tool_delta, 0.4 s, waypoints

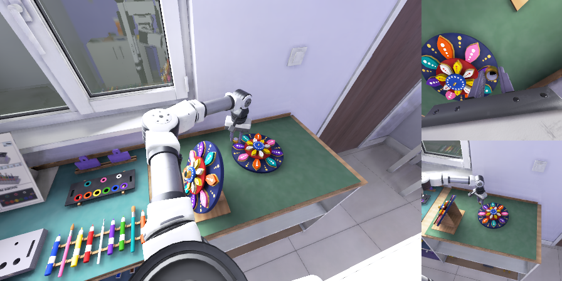R 123 571 580, 1 100 0, -98 1 21, 29. Base. Camera 1438, 0 71 71, 100 0 0

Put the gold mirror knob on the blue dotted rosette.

R469392502500500431488
